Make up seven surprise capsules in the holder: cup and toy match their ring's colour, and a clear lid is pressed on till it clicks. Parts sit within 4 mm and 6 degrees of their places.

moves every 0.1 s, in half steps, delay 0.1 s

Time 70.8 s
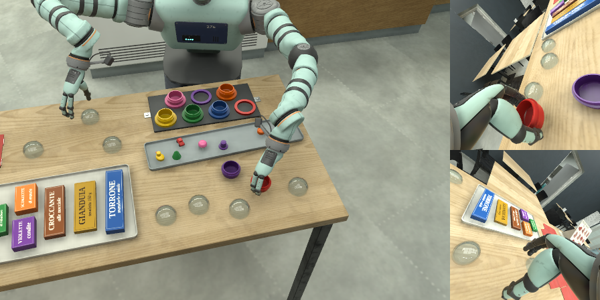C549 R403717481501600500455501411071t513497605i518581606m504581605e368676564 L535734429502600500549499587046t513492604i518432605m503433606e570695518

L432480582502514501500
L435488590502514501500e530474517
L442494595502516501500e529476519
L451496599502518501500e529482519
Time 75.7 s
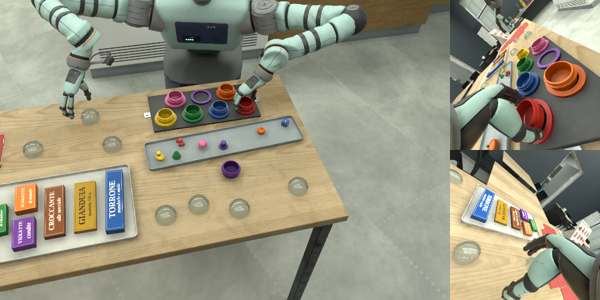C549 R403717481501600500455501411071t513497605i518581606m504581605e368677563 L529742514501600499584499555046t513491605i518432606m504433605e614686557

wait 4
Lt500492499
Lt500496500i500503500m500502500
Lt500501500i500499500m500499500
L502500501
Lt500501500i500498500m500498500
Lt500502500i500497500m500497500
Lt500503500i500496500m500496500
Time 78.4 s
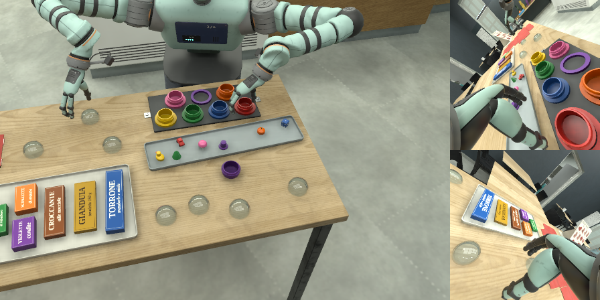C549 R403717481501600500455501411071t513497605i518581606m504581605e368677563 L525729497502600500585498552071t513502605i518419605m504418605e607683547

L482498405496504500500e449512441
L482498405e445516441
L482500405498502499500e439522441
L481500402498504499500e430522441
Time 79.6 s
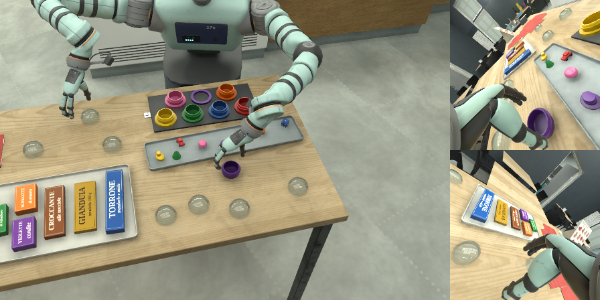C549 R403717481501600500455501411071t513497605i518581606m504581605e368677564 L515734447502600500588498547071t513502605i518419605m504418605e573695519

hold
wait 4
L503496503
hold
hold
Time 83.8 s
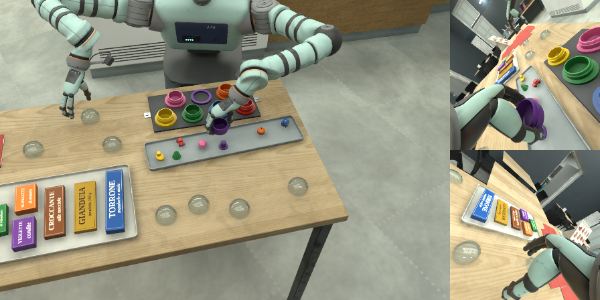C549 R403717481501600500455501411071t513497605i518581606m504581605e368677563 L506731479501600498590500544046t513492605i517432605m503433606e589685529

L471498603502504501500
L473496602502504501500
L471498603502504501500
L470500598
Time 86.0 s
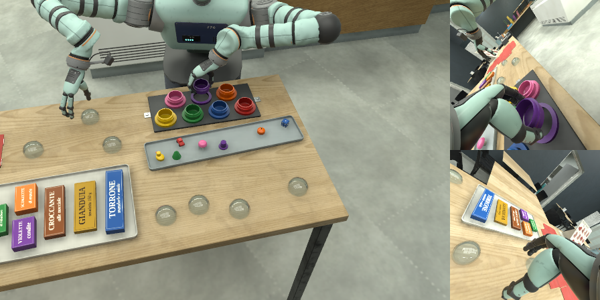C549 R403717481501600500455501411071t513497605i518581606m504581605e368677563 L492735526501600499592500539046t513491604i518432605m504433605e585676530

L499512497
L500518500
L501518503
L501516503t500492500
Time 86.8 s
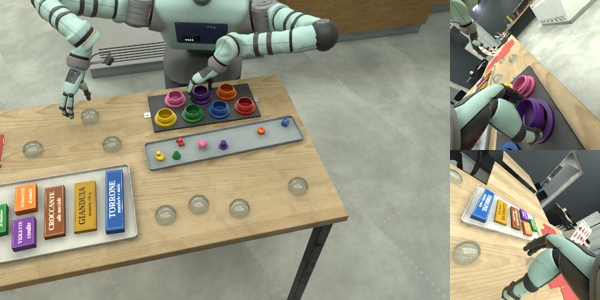C549 R403717481501600500455501411071t513497605i518581606m504581605e368677563 L491741525501600499592500539046t513492605i518432605m504433605e584681528

hold
L501498503
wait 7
Lt500492500
Lt500496500i500502500m500501500
L502500501t500501500i500499500m500499500
L502500501501500498500
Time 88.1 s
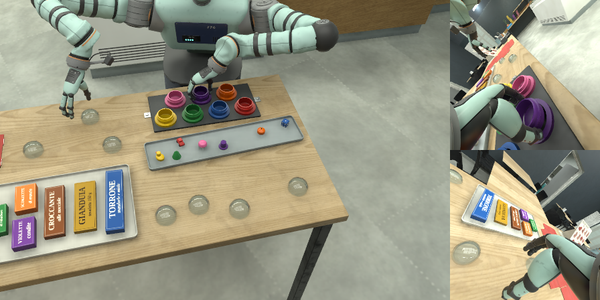C549 R403717481501600500455501411071t513497605i518581606m504581605e368677563 L491742525501600499592500539046t513492605i517432605m503433605e584681528

L502498501t500502500i500498500m500498500
L502490501t500502500i500498500m500497500
L502478501t500503500i500496500m500496500
L504460502500498500500t500508500i500491500m500490500
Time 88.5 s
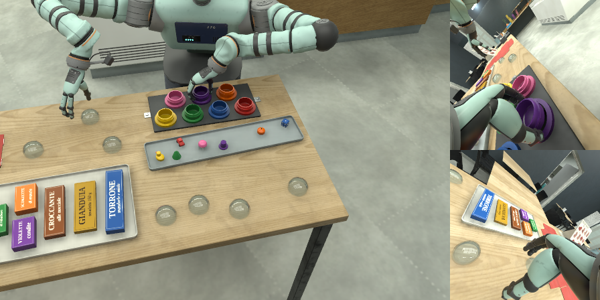C549 R403717481501600500455501411071t513497605i518581606m504581605e368677563 L492741525502600499592499539051t513494605i518430605m503431605e584680528

L511446500498496499500t500509500i500490500m500489500
L539450486498490499500t500506500
L571462472500484500500
L589474465502480501500
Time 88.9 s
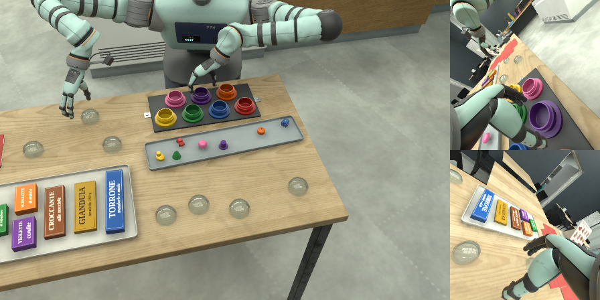C549 R403717481501600500455501411071t513497605i518581606m504581605e368677563 L495732523502600499590499543070t513503605i518420606m503420605e588675533

L597486462500480500500
L598494460500480500500
L598496460500480500500
L598496460499480497500
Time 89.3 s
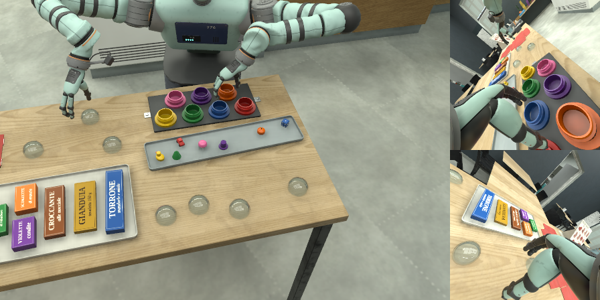C549 R403717481501600500455501411071t513497605i518581606m504581605e368677563 L513729516501600499584499554071t513503605i518419605m503419605e606678548

L598498460499478497500
L598500460501478498500
L598500460501480498500
L593502462499482497500
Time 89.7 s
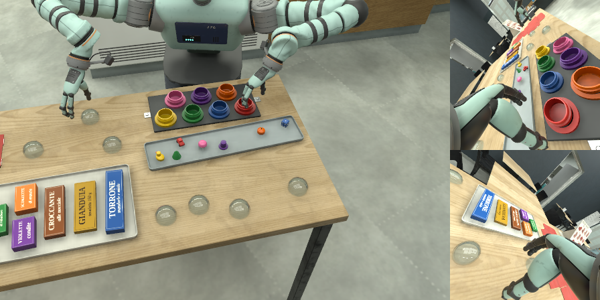C549 R403717481501600500455501411071t513497605i518581606m504581605e368677563 L538728506501600500573499568071t513503605i518419605m503419605e615682563

L585504465498482499500
L568508473500484500500
L553510479501488498500
L533510488499492497500
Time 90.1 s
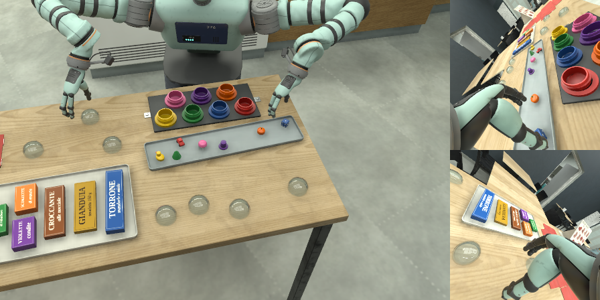C549 R403717481501600500455501411071t513497605i518581606m504581605e368677563 L555730499501600500564500576071t513503605i518419605m503419605e618684572

L517510496
L506506501498498499500
L500500500500498500500
hold
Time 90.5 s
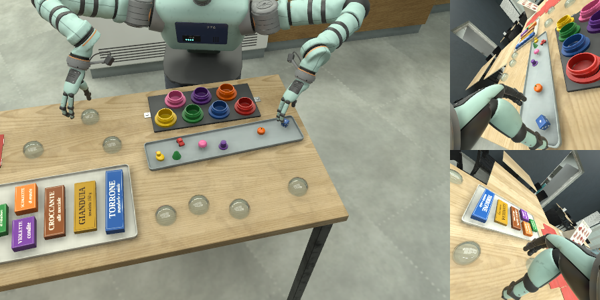C549 R403717481501600500455501411071t513497605i518581606m504581605e368677563 L561733496502600500561499579071t513503605i518419605m503419605e619684574

L499496502
hold
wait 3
L497498501
hold
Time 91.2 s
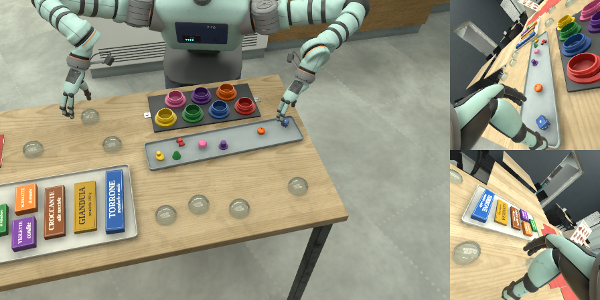C549 R403717481501600500455501411071t513497605i518581606m504581605e368677563 L561733496502600500560499580071t513503605i518419605m503419605e619684573

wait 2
Li500499500m500501500
Lt500502500i499497500m500510499
Lt500504499i497495499m500533486
Lt500506499i496494499m501539470
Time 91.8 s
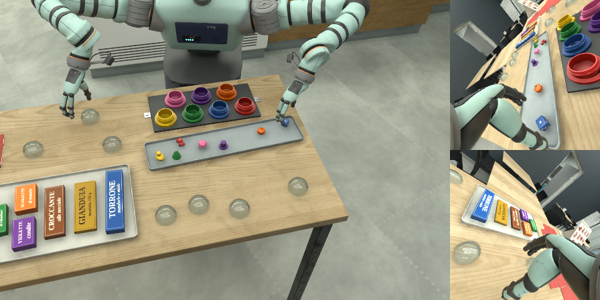C549 R403717481501600500455501411071t513497605i518581606m504581605e368677563 L561733496502600500560499580071t513503605i517418605m503422605e619684573

Lt500506499i496495499m502530461
hold
Lm501503487
hold
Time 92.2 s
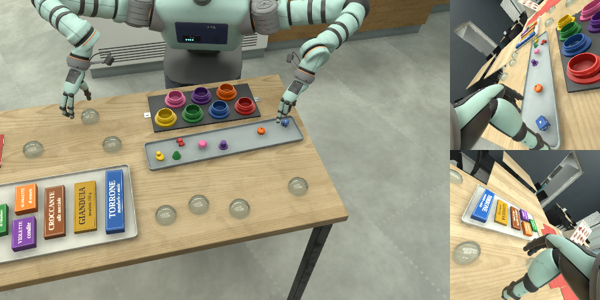C549 R403717481501600500455501411071t513497605i518581606m504581605e368677563 L561733496502600500560499580060t513510603i513411604m505462570e619684573

hold
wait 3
L501500503t500490501i500506501
L504504502t500485501i500511501
L504506502t500486500i500512500
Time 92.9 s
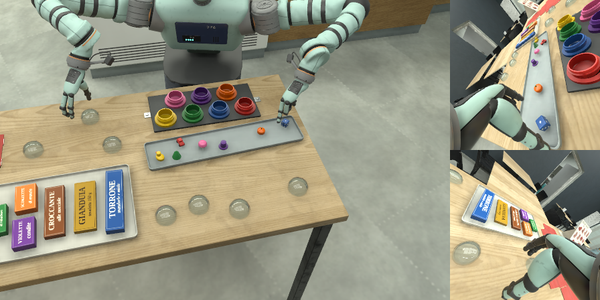C549 R403717481501600500455501411071t513497605i518581606m504581605e368677563 L561733496502600500560499580059t513510603i513413604m505463563e619684573

L502506501t500488500
L502510501t500488500i500508499
L502514501t500493500i500511500
L499516502t500495500i500505500
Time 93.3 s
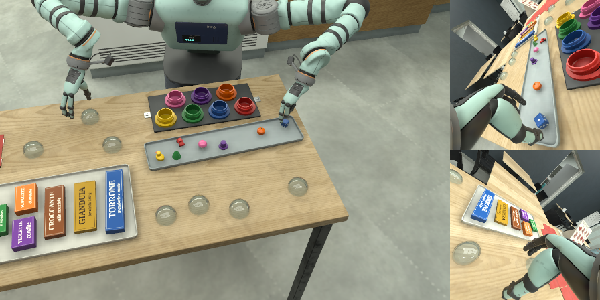C549 R403717481501600500455501411071t513497605i518581606m504581605e368677563 L562735496502600500560499580032t513490604i513428605m505463563e619685573

L498514504i500505500
L499512502t500497500i500503500
L499510502t500501500i500502500
L499510502t500495499i500506499m500500498
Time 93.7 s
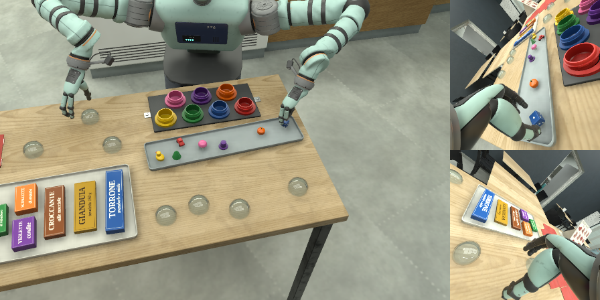C549 R403717481501600500455501411071t513497605i518581606m504581605e368677563 L562739496502600500560499580023t513486604i513436605m505463563e619685573

L499508502t500499500i500501500m500500499
L499506502t500495500i500505500m500500499
L501502503t500500501i500498500m500500501
L501500503
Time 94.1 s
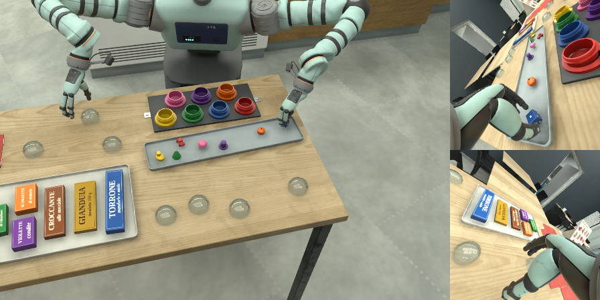C549 R403717481501600500455501411071t513497605i518581606m504581605e368677563 L562741496502600500560499580020t513483604i513439605m505463562e619686572

L501500503i500498500
L499500502t500501500
hold
hold
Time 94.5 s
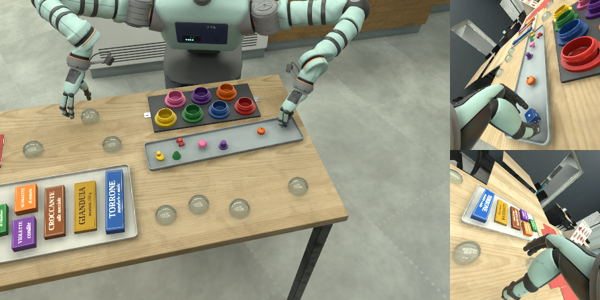C549 R403717481501600500455501411071t513497605i518581606m504581605e368677563 L562743496502600500560499580020t513483605i513438605m505463562e619686572

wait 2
Lt500494499i500504500
hold
Lt500495500i500504500
Lt500497500i500504500
Lt500497500i500504500
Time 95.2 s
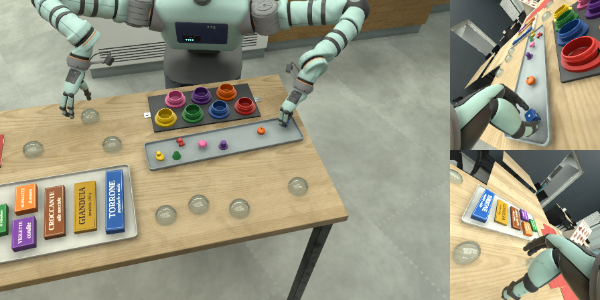C549 R403717481501600500455501411071t513497605i518581606m504581605e368677563 L562743496502600500560499580013t513479604i513442605m505463562e619686572

Lt500496500i500504500
Li500504500
Lt500501500
L501492503t500497499i500503499m500500499
L501486503t501496499i501504499m500500497
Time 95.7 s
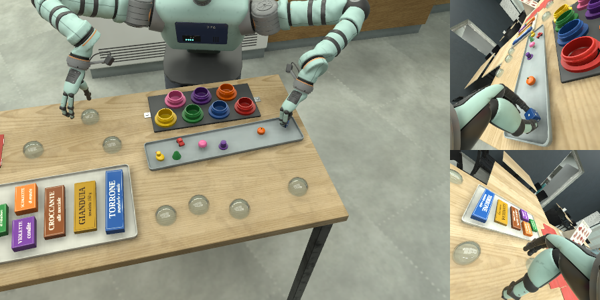C549 R403717481501600500455501411071t513497605i518581606m504581605e368677563 L562742496502600500560499580009t513476605i513446606m505463563e619686572

L497474501t501494499i501504499
L492460503m500500497
L475454507t500495499m500500497
L448456514
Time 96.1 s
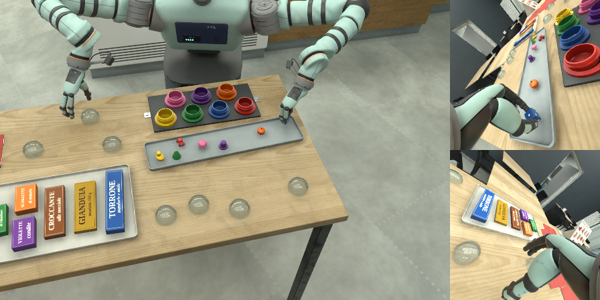C549 R403717481501600500455501411071t513497605i518581606m504581605e368677563 L561739496502600500560499580008t513475604i513446605m506463560e619685572

L426466520i500505499m500500498e484486461
L414478524e477482448
L408488526
L406496525
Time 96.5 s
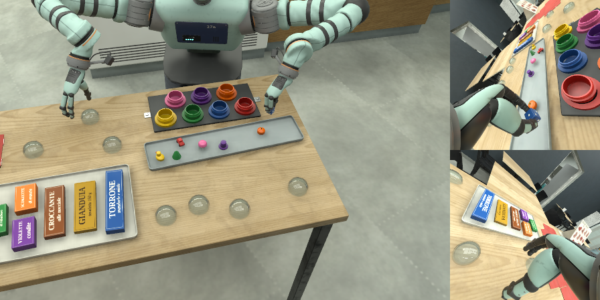C549 R403717481501600500455501411071t513497605i518581606m504581605e368676563 L546730500502600500560499580008t513475604i513446605m506463557e616682565

L406498525
L406498525
L411498525
L418498523e440482437
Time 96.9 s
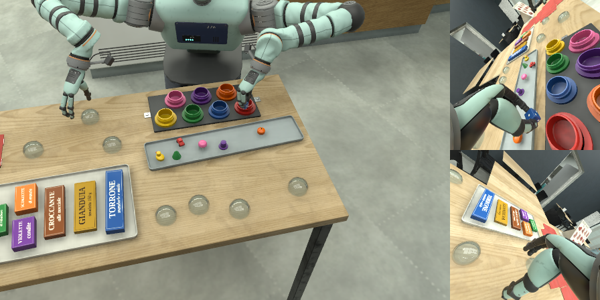C549 R403717481501600500455501411071t513497605i518581606m504581605e368677563 L525730505502600500560499580008t513475604i513446605m506463557e607679550

L430502520e442480449
L445502516e454488460
L467504512
L486508507
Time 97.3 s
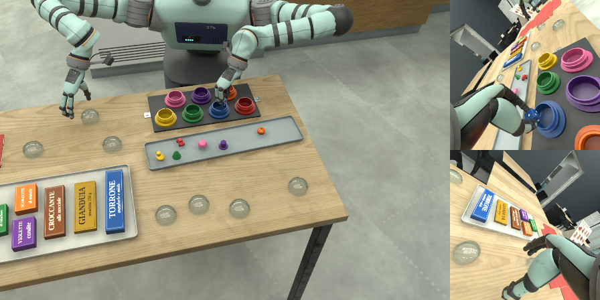C549 R403717481501600500455501411071t513497605i518581606m504581605e368677563 L509731508502600500560499580008t513475604i513446605m506463557e595675539

L498508506
hold
hold
hold
